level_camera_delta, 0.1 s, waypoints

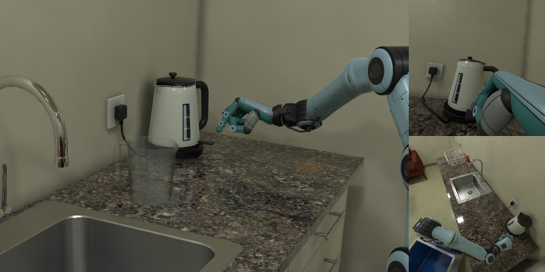R 74 509 1899, -76 65 -6, -56 -60 57, 0, tips 25 53 96, 21 57 148, 7 52 89, -12 48 79, -26 46 71. Camera 593, 1 27 96, 100 -5 0

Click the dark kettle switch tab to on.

R472524507499500500500t500500500i500500500m500500500r500500500l500500500
